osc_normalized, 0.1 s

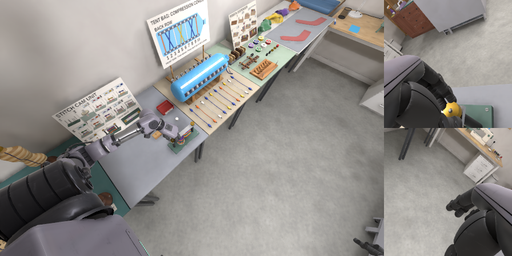R 455 -425 328, 0 0 -100, 100 0 0, 96, tips 15 -12 123, 26 105 124, 5 106 125, -16 106 122, -40 102 103. L 362 367 127, 0 0 -100, -55 84 0, 18, tips 16 -29 124, 22 -62 126, 5 -61 125, -12 -43 56, -28 -40 51. Base. Head 45 62. Camera 205 46 916, 33 33 -88, 71 -71 0

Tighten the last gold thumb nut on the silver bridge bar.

[0.000, 0.000, 0.000, 0.000, 0.000, 0.000, -1.00, 0.000, 0.000, 0.000, 0.000, 0.000, 0.000, 0.000, 0.000, 0.000, 0.000, 0.000, 0.000, 0.000, 0.000, 0.000, -0.002, 0.001, 0.000, 0.000, 0.000, -0.023, 0.95, 0.000, 0.000, 0.000, 0.000, 0.000, 0.000, 0.000, 0.000, 0.000, 0.000, 0.000, 0.000, 0.000, 0.000, 0.000, 0.000, 0.000, 0.000, 0.000, 0.000]
